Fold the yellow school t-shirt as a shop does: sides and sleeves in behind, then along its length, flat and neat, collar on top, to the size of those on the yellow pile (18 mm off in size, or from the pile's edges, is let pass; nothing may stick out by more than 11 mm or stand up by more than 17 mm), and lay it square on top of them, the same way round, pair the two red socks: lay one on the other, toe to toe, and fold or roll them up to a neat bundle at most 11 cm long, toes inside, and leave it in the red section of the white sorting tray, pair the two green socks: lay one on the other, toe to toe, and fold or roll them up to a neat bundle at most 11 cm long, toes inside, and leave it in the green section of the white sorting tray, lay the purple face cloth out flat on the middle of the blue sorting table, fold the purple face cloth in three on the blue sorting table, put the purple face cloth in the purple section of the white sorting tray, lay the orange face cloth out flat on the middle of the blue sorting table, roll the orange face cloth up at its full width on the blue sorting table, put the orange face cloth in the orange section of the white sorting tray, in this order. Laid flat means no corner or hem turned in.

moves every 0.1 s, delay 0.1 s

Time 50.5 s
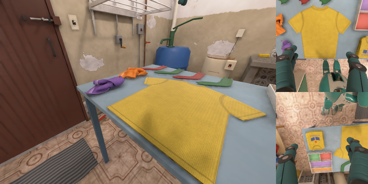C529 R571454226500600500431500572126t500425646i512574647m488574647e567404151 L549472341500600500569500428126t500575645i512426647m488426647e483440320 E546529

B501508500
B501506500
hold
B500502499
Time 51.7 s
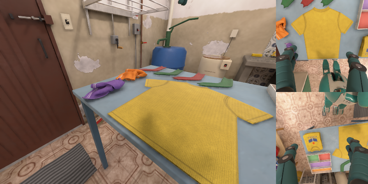C528 R571454225500600500431500572126t500425646i512574647m488574647e567404151 L549471341500600500569500428126t500575645i512426647m488426647e483440320 E546529

B500530478
B500532476
B500533474
B500535473
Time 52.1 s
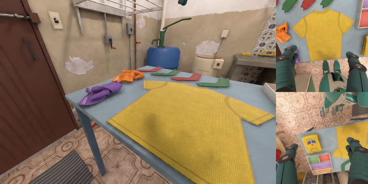C528 R571454225500600500431500572126t500425646i512574647m488574647e566404151 L549471341500600500569500428126t500575645i512426647m488426647e483440321 E546529

B500537471
B500539470
B500539470
B500539470
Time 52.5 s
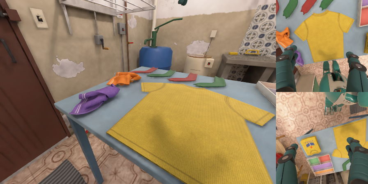C528 R571454225500600500431500572126t500425646i512574647m488574647e566404151 L549471341500600500569500428126t500575645i512426647m488426647e483440321 E546529

B500539470
B500539470
B500539470
B500538471
